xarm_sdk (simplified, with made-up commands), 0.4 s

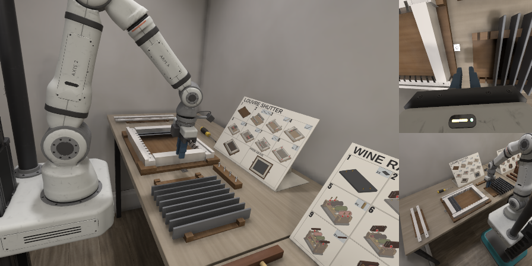R 408 15 100, -3 16 -99, 4 -99 -16, 16. Base. Camera 127 -706 445, 41 85 -32, 91 -41 9
arm.set_servo_cartesian([407.8, 14.6, 100.2, -171.0, 1.2, 2.5])
arm.set_gripper_position(123)
base.move(0.0, 0.0, 0.0)

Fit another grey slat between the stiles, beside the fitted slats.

arm.set_servo_cartesian([402.0, -66.9, 78.8, -179.6, -0.1, 1.7])
base.move(0.1, 0.0, 0.0)
